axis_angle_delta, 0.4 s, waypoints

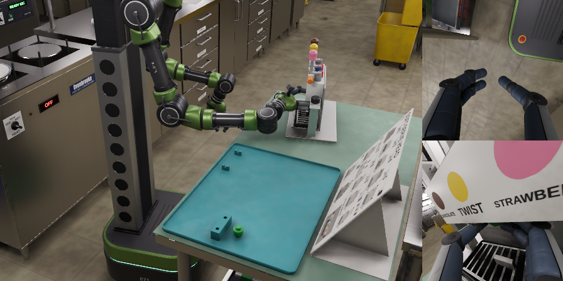R 660 -8 1004, 84 55 6, 54 -79 -29, 19, tips 0 -15 146, 12 23 146, -12 20 145. L 249 227 677, 19 1 -98, -98 -4 -19, 20, tips 0 19 145, 12 -18 147, -12 -18 147. Base. Camera 680 -1668 1772, -21 83 -51, 97 24 0

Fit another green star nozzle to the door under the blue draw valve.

right position: -2.0 -0.8 0.0; rotation: -0.90 -0.26 -0.35 5.1; gripper: 2.8; thumb: 0.0 -0.5 -0.1; index: 0.0 0.5 -0.1; middle: 0.0 0.5 0.0
left position: 0.0 0.0 0.0; gripper: 2.1; thumb: 0.0 0.0 0.0; index: 0.0 0.0 0.0; middle: 0.0 0.0 0.0
base: 0.0 0.0 0.0
